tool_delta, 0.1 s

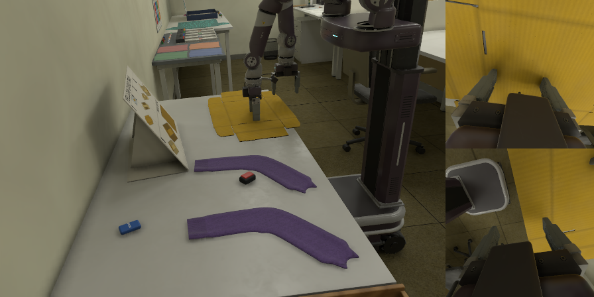R 241 506 1537, -3 100 0, -100 -3 -8, 94. L 89 541 1381, -1 100 0, -6 0 100, 94. Base. Camera 556, -4 45 89, 100 8 0

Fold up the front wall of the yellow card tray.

R500500500 L490503505500499500501 B500500500
